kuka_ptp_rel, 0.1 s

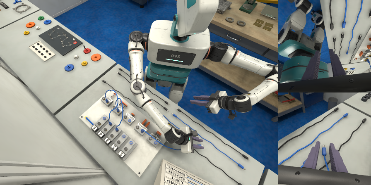R joints 77 -9 -86 39 -58 55 -65, 530 237 905, -10 76 -64, 99 12 -1, 28. L joints 100 69 -97 118 -45 79 -76, 299 165 1006, -35 -57 -74, 86 -52 -1, 28. Torso joints 350. Base. Camera 737 -93 1767, -48 -9 -87, -19 98 0

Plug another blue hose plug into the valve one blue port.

R: PTP_REL {A1 -0.24, A2 -0.34, A3 0.07, A4 -0.74, A5 0.05, A6 0.10, A7 -0.52}
